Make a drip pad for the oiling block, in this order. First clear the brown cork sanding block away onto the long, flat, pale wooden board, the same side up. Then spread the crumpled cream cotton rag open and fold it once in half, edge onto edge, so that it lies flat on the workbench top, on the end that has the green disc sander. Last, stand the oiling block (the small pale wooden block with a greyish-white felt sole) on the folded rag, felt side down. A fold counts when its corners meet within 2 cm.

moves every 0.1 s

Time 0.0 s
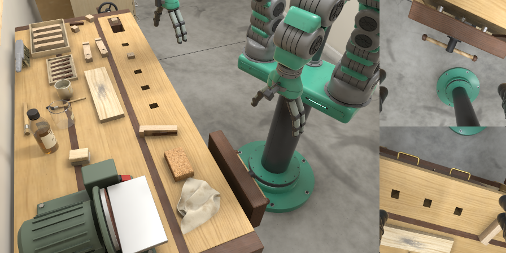C546 R480638502500600500566500425126t500425646i512574647m488574647e531554536 L558647401500600500434500575126t500575645i512426647m488426647e603562442

hold
R500502496500498500500t500506500i500494500m500494500
R501504490499496500500t500512500i500489500m500489500
R502509479498491500500t500511500i500489500m500489500
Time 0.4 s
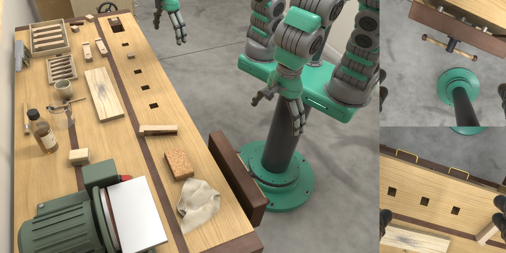C546 R480639499500600499569499427114t500434646i512565647m488565647e530555535 L558647401500600500434500575126t500575645i512426647m488426647e603561442

R502514467497486501500t500509499i500490499m500490499
R502518457497481501500t500507500i500496500m500496500
R502521451496478501500t500506500i500496500m500496500
R502523448495477501500t500499500i500499500m500499500
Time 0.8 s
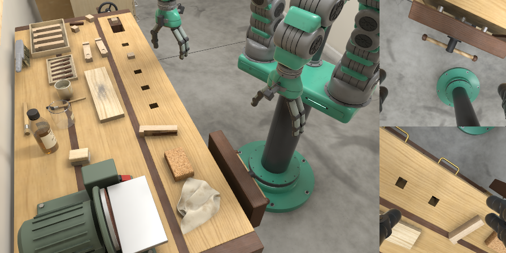C546 R481647481500600495586497449099t500442646i512558647m488558647e527559526 L558647401500600500434500575126t500575645i512426647m488426647e603562442

R502523446495476502500t500502502i500492501m500492501
R503522446495476502500t500498500i500498500m500498500
R502522446495476502500t500502500
R502522447494476501500t500512500i500493500m500493500
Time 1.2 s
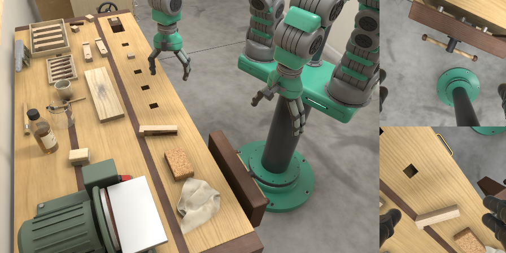C546 R482656459502599490598497481096t500442646i512555647m488555647e522567512 L558647401500600500434500575126t500575645i512426647m488426647e603561442

R502523447494476501500t500501499i500500499m500500499
R502523446494476502500t500504500i500497500m500497500
R502522446494476502500t500496499i500503500m500503500
R502523446495477502500
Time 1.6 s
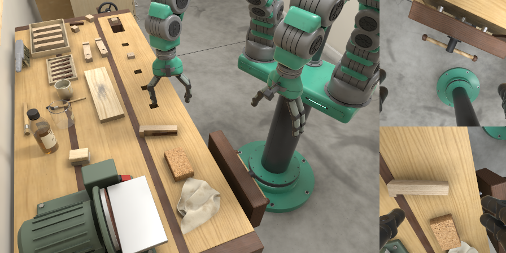C546 R483665437506599484599497516090t500445646i512553647m488553647e518578497 L558647401500600500434500575126t500575645i512426647m488426647e603561442

R502521445495479502500
R504519445496483501500
R505514445496489501500
R506514447497494501500
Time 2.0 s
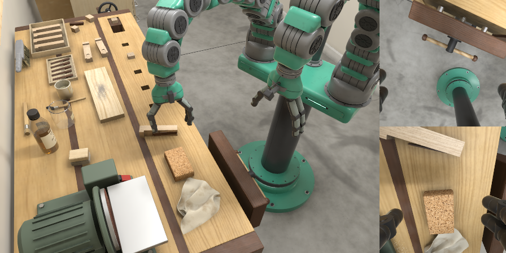C546 R485672414509598482593499537093t500444646i512554647m488554647e516592479 L558647401500600500434500575126t500575645i512426647m488426647e603562442

R507515452498497501500
R506518464
R504522475
R503521485
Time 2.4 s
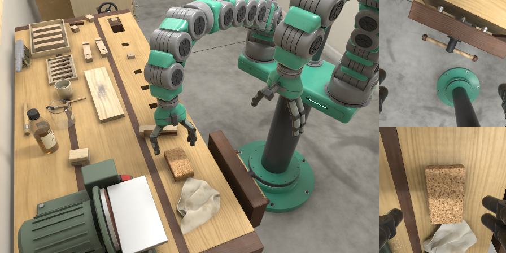C546 R487680401509598482592499538093t500444646i512554647m488554647e516605466 L558647401500600500434500575126t500575645i512426647m488426647e603561442

R503517493
R501509497
hold
hold
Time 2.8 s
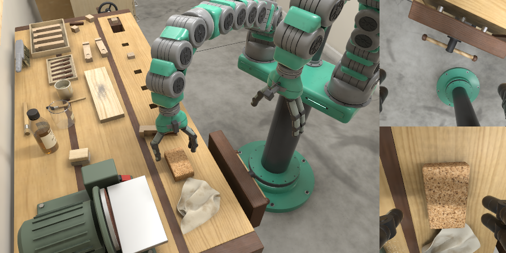C546 R487684399508598481592500538093t500444646i512554647m488554647e517608465 L558647401500600500434500575126t500575645i512426647m488426647e603562442

hold
hold
R502503500t500506500i500498500m500498500
R503506499500501500500t500508500i500496500m500496500
R504511497t500506500
